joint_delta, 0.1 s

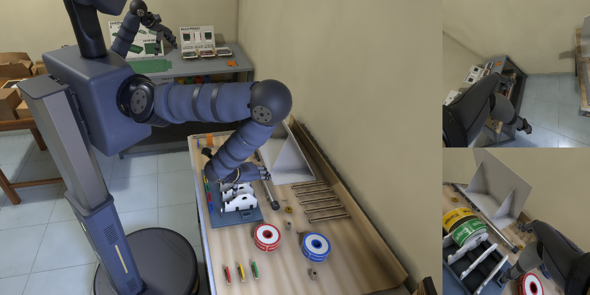R joints -35 114 -47 140 -44 -66 155, 291 -397 165, 27 4 -96, 92 -29 25, 96, tips 12 -14 122, 22 112 122, 4 115 124, -14 120 117, -31 110 99. L joints 52 39 -13 115 46 -115 27, 528 295 421, 0 0 -100, -100 0 0, 96, tips 15 12 123, 21 -106 124, 4 -106 125, -13 -107 122, -28 -104 102. Torso joints 788. Base. Camera -305 -808 891, 58 53 -62, 67 -75 -1

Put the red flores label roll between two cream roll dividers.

R479533489508513469449499t500501500i500501500m500500500r499500500l499502499 L504499499498501498500500 T498 B500500500
